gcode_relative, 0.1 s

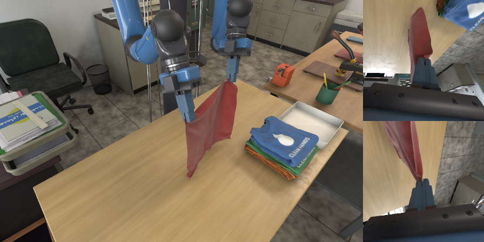R 608 37 296, 45 22 -87, 51 73 45, 2. L 413 191 295, 50 -8 -86, 55 80 25, 2. Base. Camera 1023 4 650, -75 3 -66, 3 100 0

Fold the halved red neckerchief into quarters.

T1 G91 G1 X-7.5 Y-8.1 Z-8.6 A-0.5 B1.0 C0.0 S0.0
T2 G91 G1 X-7.4 Y-8.3 Z-9.0 A0.0 B1.0 C0.0 S1.5
